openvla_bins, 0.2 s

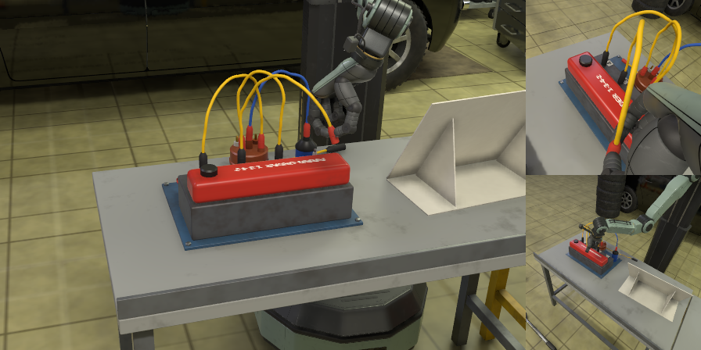R 141 -74 1439, 0 100 7, -68 -5 74, 3, tips 22 39 128, 24 68 131, 8 54 76, -13 52 68. Base. Camera 843, 2 -89 -46

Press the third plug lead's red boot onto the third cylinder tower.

134 117 147 124 109 115 0 128 128 128 128 128 128 128 128 128 128 128 128 128 128 128
